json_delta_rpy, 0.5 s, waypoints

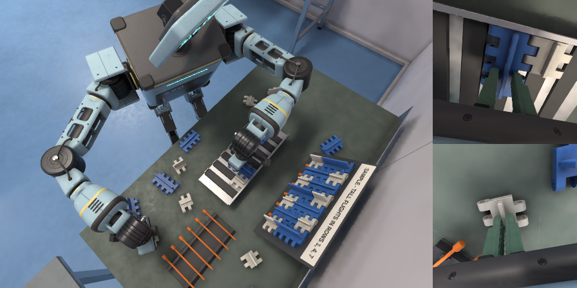R 587 -377 31, 0 0 -100, -99 15 0, 5. L 512 43 71, -1 0 -100, 34 -94 0, 20. Base. Camera 762 -196 962, -38 20 -90, 48 88 -1

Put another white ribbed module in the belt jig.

{"right": {"position": {"x": -7.9, "y": 27.2, "z": 30.0}, "rotation": {"roll": 0.0, "pitch": 0.0, "yaw": 0.2}, "grip": 0.00}, "left": {"position": {"x": 5.7, "y": 31.1, "z": 30.0}, "rotation": {"roll": 0.0, "pitch": -0.5, "yaw": 0.0}}, "base": {"forward": 0.1, "left": -0.2, "turn_left": 0.0}}
